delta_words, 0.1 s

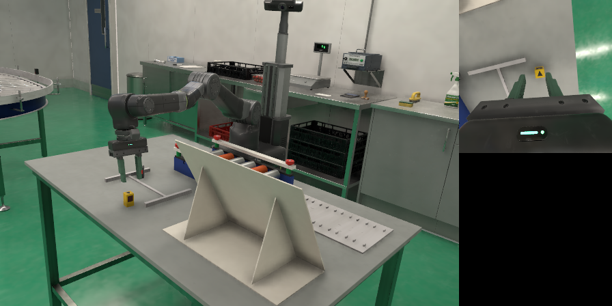R -284 471 1144, 11 98 -13, -81 1 -59, 42. Base. Camera 569, 2 31 95, 100 -6 0

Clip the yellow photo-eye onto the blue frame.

R left 9 down 16 near 4 tipnear 1 ccw 2 tipleft 1
